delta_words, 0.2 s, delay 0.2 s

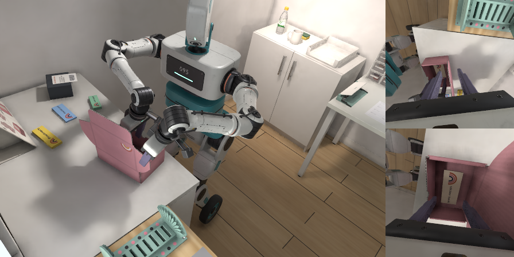R -162 872 866, -21 97 13, -55 0 -84, 84. L -69 754 684, -30 91 29, -54 9 -84, 50. Base. Camera 973, 7 67 74, 100 -10 0

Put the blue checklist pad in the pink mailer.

R left 82 up 21 away 59 tipnear 1 cw 2 tipright 2 open 3 L right 0 B500500500
